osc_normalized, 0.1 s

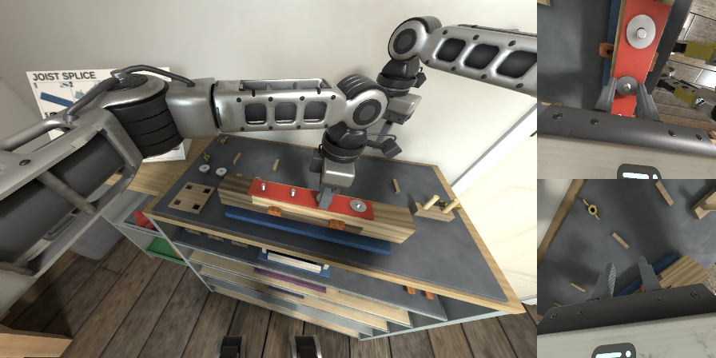R 520 -260 162, 0 0 -100, -74 -67 0, 38. L 378 -126 109, 0 0 -100, -97 26 0, 33. Base. Head 0 45. Camera 121 0 421, 71 0 -71, 0 -100 0

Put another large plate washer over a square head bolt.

[0.000, 0.000, 0.000, 0.000, 0.000, 0.000, 0.31, -0.002, -0.001, -0.002, 0.000, 0.000, 0.000, 0.15, 0.000, 0.000, 0.000, 0.000, 0.000]
